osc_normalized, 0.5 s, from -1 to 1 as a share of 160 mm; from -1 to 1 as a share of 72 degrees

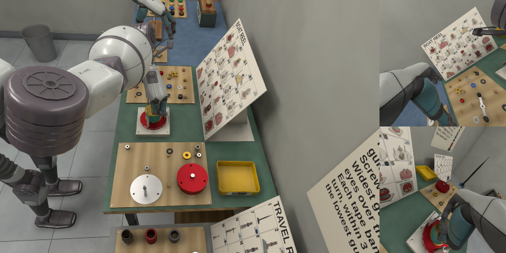R 622 -17 79, 0 0 -100, 25 -97 0, 0, tips 24 42 133, 28 71 136, 9 55 82. L 606 303 188, -1 0 -100, -100 1 1, 119, tips 21 14 152, 30 -130 154, 6 -130 154. Base. Camera 643 -603 728, 11 62 -78, 99 -7 8

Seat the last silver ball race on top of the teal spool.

[-0.009, 0.002, 0.175, 0.001, -0.002, 0.035, 1.00, -0.002, 0.006, 0.002, -0.003, -0.008, -0.004, 0.000, 0.007, -0.019, 0.000, 0.000, 0.000, 0.000, 0.000, 0.000, -1.00, 0.000, 0.000, 0.000, 0.000, 0.000, 0.000, 0.000, 0.000, 0.000, 0.000, 0.000, 0.000]
